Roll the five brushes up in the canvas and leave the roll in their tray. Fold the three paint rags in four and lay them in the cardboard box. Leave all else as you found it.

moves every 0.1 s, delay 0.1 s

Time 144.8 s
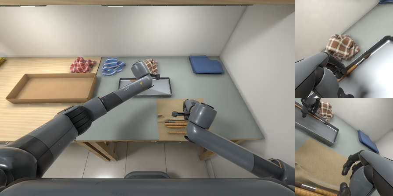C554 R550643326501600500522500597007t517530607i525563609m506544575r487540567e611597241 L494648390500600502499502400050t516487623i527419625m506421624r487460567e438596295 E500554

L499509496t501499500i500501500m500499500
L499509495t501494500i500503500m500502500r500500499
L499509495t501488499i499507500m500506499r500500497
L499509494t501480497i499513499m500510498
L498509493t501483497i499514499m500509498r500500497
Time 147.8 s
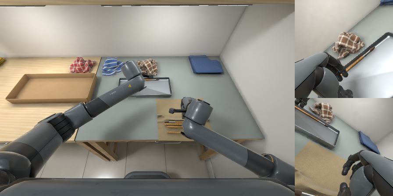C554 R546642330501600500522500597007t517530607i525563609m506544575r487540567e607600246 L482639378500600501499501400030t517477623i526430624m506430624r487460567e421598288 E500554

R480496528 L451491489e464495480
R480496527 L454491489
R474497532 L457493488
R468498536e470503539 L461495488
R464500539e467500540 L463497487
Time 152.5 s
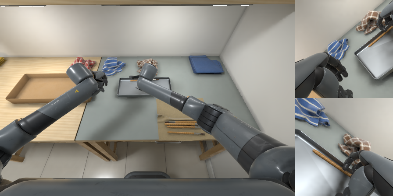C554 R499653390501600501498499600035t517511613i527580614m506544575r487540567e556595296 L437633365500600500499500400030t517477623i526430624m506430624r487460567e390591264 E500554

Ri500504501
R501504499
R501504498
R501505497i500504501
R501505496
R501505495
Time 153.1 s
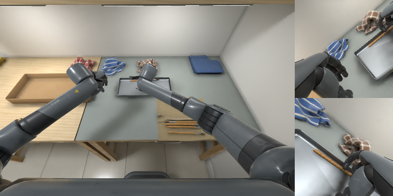C554 R499653389501600501498499600036t517511613i527582614m506544575r487540567e557596295 L437633365500600500499500400030t517477623i526430624m506430624r487460567e390591264 E500554

R501505495
hold
hold
R500504499
Ri500501501
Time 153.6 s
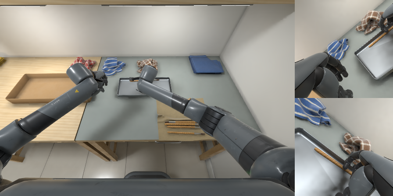C554 R499654388501600501498499600036t517511613i527583614m506544575r487540567e558597295 L437633365500600500499500400030t517477623i526430624m506430624r487460567e390591264 E500554

hold
R501499500e503496503
R502491499i500500501
R503483500
R503479500i500498499
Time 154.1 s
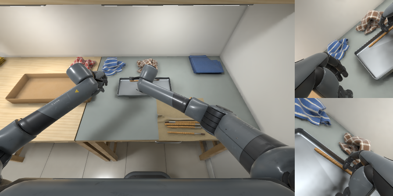C554 R499652387501600501499499600037t517511613i527584615m506544575r487540567e559596295 L437633364500600500499500400030t517477623i526430624m506430624r487460567e390591264 E500554

R510481494500501500500t500504495i499494494 L505501506
R522488484500503500500t500503500i500496500m500500499r500500499 L514504519
R532493477499505500500t500502498i500499498m500500501r500500501 L521505528
R536495476499506500500t500504497i500496497r500500501 L523505531
R537494476500506500500t500510497i499490496m500500501r500500501 L522506531
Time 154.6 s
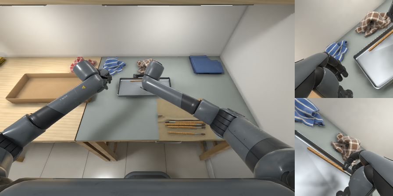C554 R508644381501600500503500600031t517514611i527579613m506544574r487540566e569598291 L442634371500600500499500400030t517477623i526430624m506430624r487460567e395593271 E500554

R536493475500506500500t500501500i500500499m500500499r500500499e533505479 L520506531
R536493474499506500500t501504499i500497499m500500497r500500497e532503479 L520505532
R536494475499506500500t500502499i499495499m500500499r500500499e530503477 L520504534
R531497478499505499500t500509499i499492500m500500501r500500501e524502479 L526507532
R521498483t500508500 L536512527
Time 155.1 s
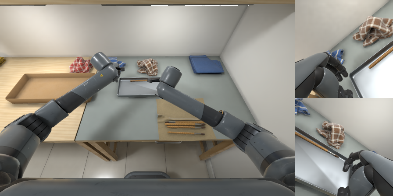C554 R527640368500600500513499599020t518521608i526572609m506544573r487540565e586601279 L453637389500600499499499400030t517477623i526430624m506430624r487460567e410593286 E500554

R513500487t500502500i500495500 L544515524
R511500489500500500500 L546516523
R509501491t500499500 L536512518
Rt500502500 L518506509
Rt500499500i500499500
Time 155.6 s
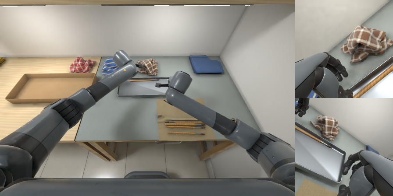C554 R535640360501600500516499599012t517525608i526564609m506544575r487540567e593601272 L473644402500600499499499400030t517477623i526430624m506430624r487460567e432590298 E500554

Rt500502499i500497499m500500499r500500498
Rt500502500i500501500m500499500r500500499
Rt500502499i500499499m500500499
Rt500501500i500502500m500500501r500500501
R502499499 L502500500
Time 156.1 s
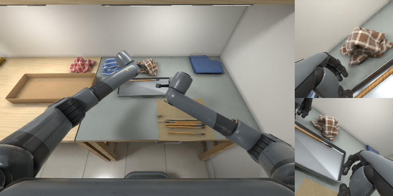C554 R535640360501600500516500599009t517528607i525563608m506543575r487540566e594601272 L474644402500600500499500400030t517477623i526430624m506430624r487460567e433590299 E500554

Ri500501501
hold
hold
L499505501
L498511503
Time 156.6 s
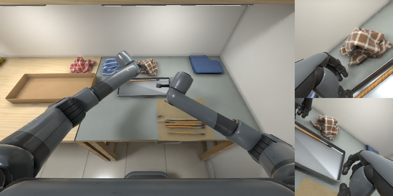C554 R535640360501600500516500599009t517529607i526564609m506544575r487540567e594601272 L475645402500600500499500400030t517477623i526430624m506430624r487460567e434590299 E500554

L499511503
L500506501
R500500500 L500504500
L500504499
L500505500
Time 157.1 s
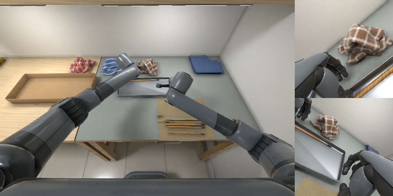C554 R535640360501600500516500599009t517529607i526564609m506544575r487540567e594601272 L474649403500600500499500400030t517477623i526430624m506430624r487460567e436590299 E500554

L501505500
hold
R500500500
hold
hold
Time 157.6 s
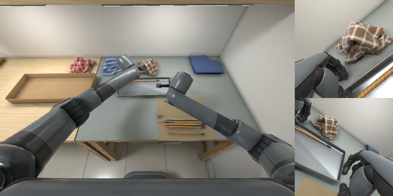C554 R535640360501600500516500599009t517529607i526564609m506544575r487540567e594601272 L475650403500600500499500400030t517477623i526430624m506430624r487460567e437591299 E500554

hold
hold
L499500500
L498500500
hold
hold
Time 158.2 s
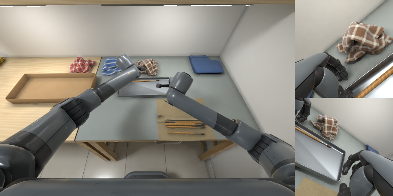C554 R535640360501600500516500599009t517529607i526564609m506544575r487540567e594601272 L474650403500600500499500400030t517477623i526430624m506430624r487460567e436591299 E500554

hold
L501500498t500501500i500498500m500498500
L502500497t500503500i500496500m500496500
L502500497m500497500
L502501497t500504500i500497500m500497500
L502501497i500498500m500498500
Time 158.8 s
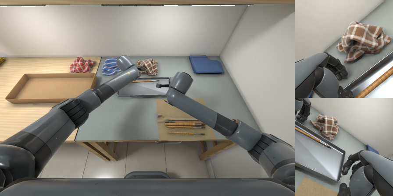C554 R535640360501600500516500599009t517529607i526564609m506544575r487540567e594601272 L475650402500600500499500400036t517479623i526427624m506427624r487460567e436591298 E500554

L502501497t500504500i500497500m500497500
L502501497t500504500
L502501497t500505500i500497500m500497500
L504501497t500505501
L506501497t500506501i500497501m500498500
